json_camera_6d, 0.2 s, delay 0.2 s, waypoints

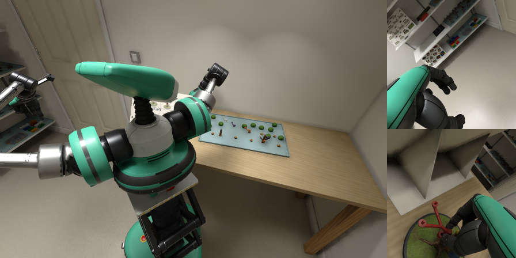R 4 -177 1361, -2 80 60, -99 8 -13, 2, tips 16 33 124, 16 56 126, 7 45 64, -10 43 56, -22 42 51. L -722 -63 836, -4 77 63, 91 28 -30, 45, tips 15 -16 124, 24 -76 125, 6 -77 125, -10 -40 66, -21 -39 59. Base. Camera 835, 3 -77 -63
{"right": {"position": [0.004, -0.177, 1.361], "rotation": [0.154, 0.599, -0.786, -0.988, 0.079, -0.133], "gripper": 0.002, "thumb": [0.016, 0.033, 0.124], "index": [0.016, 0.056, 0.126], "middle": [0.007, 0.045, 0.064], "ring": [-0.010, 0.043, 0.056], "little": [-0.022, 0.042, 0.051]}, "left": {"position": [-0.722, -0.063, 0.836], "rotation": [0.410, -0.565, 0.716, 0.911, 0.284, -0.298], "gripper": 0.045, "thumb": [0.015, -0.016, 0.124], "index": [0.024, -0.076, 0.125], "middle": [0.006, -0.077, 0.125], "ring": [-0.010, -0.040, 0.066], "little": [-0.021, -0.039, 0.059]}, "base": [0.000, 0.000, 0.000]}

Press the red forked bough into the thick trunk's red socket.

{"right": {"position": [0.002, -0.171, 1.365], "rotation": [0.211, 0.577, -0.789, -0.977, 0.106, -0.185], "gripper": 0.001, "thumb": [0.016, 0.042, 0.122], "index": [0.018, 0.046, 0.122], "middle": [0.007, 0.045, 0.064], "ring": [-0.010, 0.043, 0.056], "little": [-0.022, 0.042, 0.051]}, "left": {"position": [-0.722, -0.062, 0.835], "rotation": [0.404, -0.571, 0.715, 0.914, 0.277, -0.295], "gripper": 0.046, "thumb": [0.015, -0.016, 0.124], "index": [0.024, -0.076, 0.125], "middle": [0.006, -0.077, 0.125], "ring": [-0.010, -0.040, 0.066], "little": [-0.021, -0.039, 0.059]}, "base": [0.000, 0.000, 0.001]}
